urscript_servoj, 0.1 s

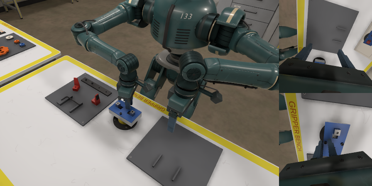R joints 80 17 -88 100 -99 90 -26, 402 -5 879, -1 0 -100, 95 33 -1, 17. L joints 96 53 -88 110 -84 95 -33, 429 225 982, 1 0 -100, 100 0 1, 85. Torso joints 364. Base. Camera 825 345 1459, -60 -42 -68, -59 80 3
servoj([1.4013, 0.2956, -1.5442, 1.7480, -1.7231, 1.5776, -0.4539]) # right
rq_move(216) # right
servoj([1.6829, 0.9312, -1.5439, 1.9257, -1.4733, 1.6542, -0.5682]) # left
rq_move(58) # left
set_torso([0.364])
set_base([0.000, 0.000, 0.0000])

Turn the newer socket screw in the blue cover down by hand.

rq_move(226) # right
